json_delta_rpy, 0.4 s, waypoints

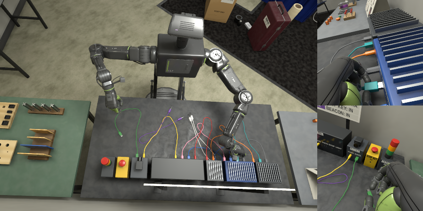R 357 -347 232, 4 38 -93, 100 -7 1, 4, tips 17 33 106, 18 61 108, 6 44 74, -10 40 66, -21 39 59. L 620 414 43, 42 13 -90, 16 -98 -7, 2, tips 9 -36 104, 17 -63 110, 7 -45 63, -11 -43 56, -22 -41 51. Base. Camera 778 -173 1258, -40 5 -92, -1 100 6

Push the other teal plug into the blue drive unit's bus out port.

{"right": {"position": {"x": 1.9, "y": -0.6, "z": -0.9}, "rotation": {"roll": 0.0, "pitch": 0.2, "yaw": 0.0}, "thumb": {"thumb_x": 0.0, "thumb_y": -0.1, "thumb_z": 0.0}, "index": {"index_x": -0.1, "index_y": 0.2, "index_z": 0.1}, "middle": {"middle_x": -0.1, "middle_y": 0.0, "middle_z": -0.1}, "ring": {"ring_x": -0.1, "ring_y": 0.2, "ring_z": -0.5}, "little": {"little_x": 0.2, "little_y": 0.0, "little_z": 0.1}}, "left": {"position": {"x": 9.1, "y": -5.2, "z": -0.5}, "rotation": {"roll": 0.0, "pitch": 0.0, "yaw": 0.5}, "grip": 0.00, "thumb": {"thumb_x": 8.9, "thumb_y": -3.8, "thumb_z": -0.9}, "index": {"index_x": 2.4, "index_y": 12.4, "index_z": -5.7}, "middle": {"middle_x": 0.0, "middle_y": 0.0, "middle_z": 0.1}, "ring": {"ring_x": -0.2, "ring_y": -0.2, "ring_z": -0.4}, "little": {"little_x": 0.4, "little_y": 0.0, "little_z": 0.1}}, "base": {"forward": 0.1, "left": -0.1, "turn_left": -0.1}}
